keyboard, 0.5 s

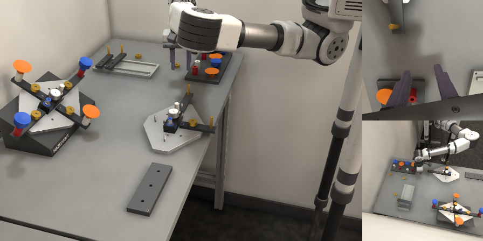R -6 626 1251, 0 100 0, -100 0 7, 39. Base. Camera 1573, 0 56 83, 100 1 0

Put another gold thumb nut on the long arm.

> a16 f8 w117 q40
